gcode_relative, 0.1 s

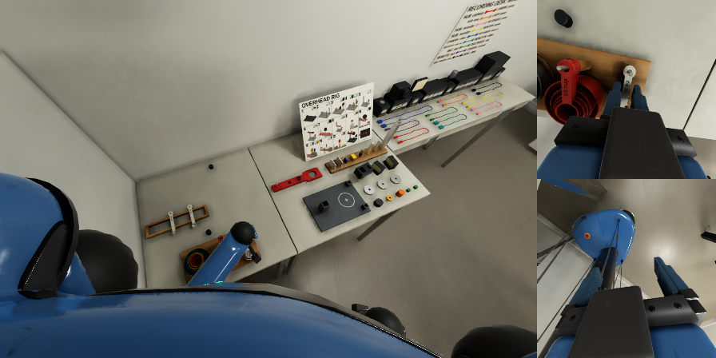R 123 -215 174, 0 0 -100, 0 -100 0, 94. L 332 168 64, 21 15 -97, 58 -82 0, 21. Base. Head 12 58. Camera 98 14 927, 52 11 -85, 21 -98 0

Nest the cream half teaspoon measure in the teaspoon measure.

T2 G91 G1 X0.0 Y0.0 Z0.0 A0.0 B0.0 C0.0 S26.8
